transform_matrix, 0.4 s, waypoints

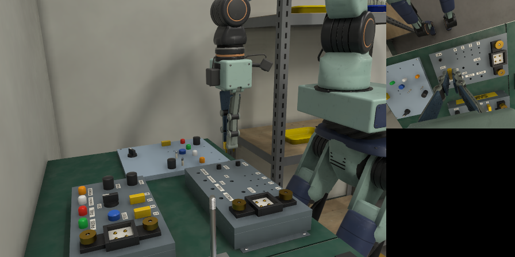R 404 59 116, 0 0 -100, 1 100 0, 11. Base. Camera 713 704 348, -31 -91 -28, -94 33 -3
matrix: -1.000 0.006 0.002 0.404 0.006 1.000 -0.003 0.059 -0.002 -0.003 -1.000 0.116; gripper: 0.011
base: 0.000 0.000 0.000

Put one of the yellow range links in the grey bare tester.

matrix: -1.000 0.021 0.001 0.380 0.021 1.000 0.004 0.151 -0.001 0.004 -1.000 0.104; gripper: 0.000
